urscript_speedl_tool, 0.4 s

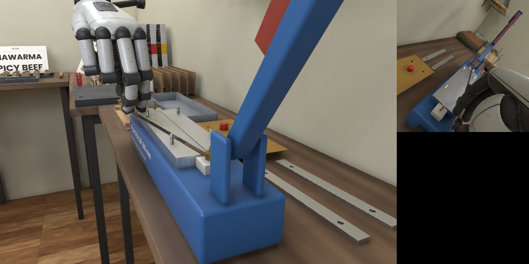R -124 113 533, 8 99 -12, 52 -14 -84, 11, tips 21 50 177, 34 83 178, 9 83 178, -14 57 94, -30 56 84. Base. Camera 205, 0 31 95, 100 0 0

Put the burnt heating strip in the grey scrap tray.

speedl(in_tool([-0.020, 0.000, 0.000, 0.02, 0.01, -0.08]), a=5)
rq_move(234)
set_thumb([0.000, 0.000, 0.000])
set_index([0.000, 0.000, 0.000])
set_middle([0.000, 0.000, 0.000])
set_ring([0.000, 0.000, 0.000])
set_little([0.000, 0.000, 0.000])
set_base([0.000, 0.000, 0.000])
